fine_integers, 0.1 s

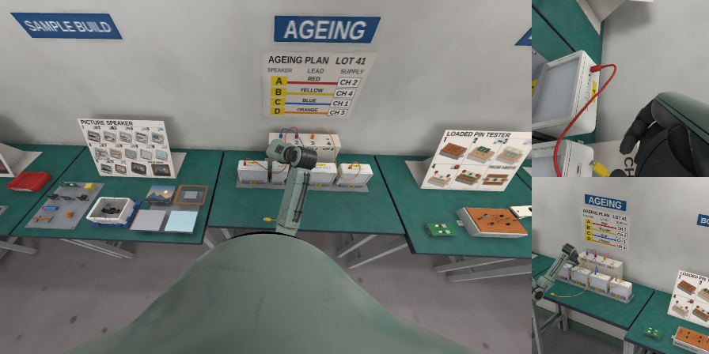R 660 -76 949, 51 -24 -83, 56 82 10, 11, tips 22 35 129, 24 78 130, 8 52 89, -14 48 80. Base. Camera 102 -1 1575, 58 -1 -81, -2 -100 0
65974,-7622,94889,7899,24205,-1004,1059,2229,3520,12884,2363,7761,13040,781,5218,8943,-1359,4831,7996,0,0,0

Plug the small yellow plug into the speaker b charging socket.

67559,-7615,93985,10030,24820,-1127,1076,2246,3556,12897,2358,7759,13033,793,5167,8885,-1361,4831,8006,-1,0,0
